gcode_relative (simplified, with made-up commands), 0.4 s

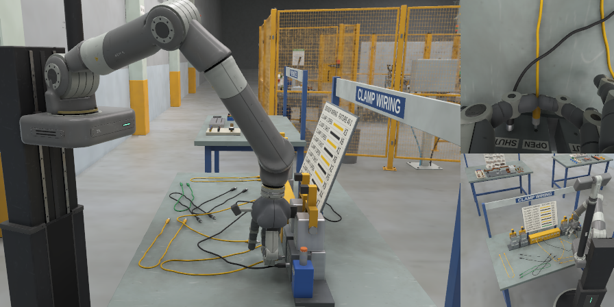R 633 27 892, -5 -3 -100, -42 91 0, 0, tips 0 -11 158, 30 96 176, 0 10 160, -30 95 176. Base. Camera 933 -948 1409, -37 90 -22, 92 38 0

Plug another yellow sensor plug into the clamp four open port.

G91 G1 X4.9 Y2.8 Z-1.3 A0.0 B0.0 C0.0 S0.5
